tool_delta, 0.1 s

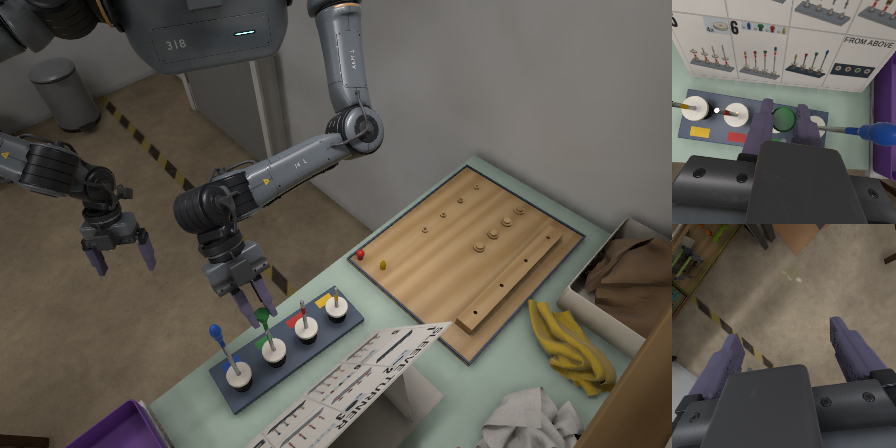R -474 765 521, 3 97 -25, -99 0 -12, 94. L -144 667 349, 38 79 -48, -79 1 -61, 24. Base. Camera 1632, -2 77 64, 100 2 0

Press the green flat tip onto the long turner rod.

R500500500 L500501500500500500513 B500500500
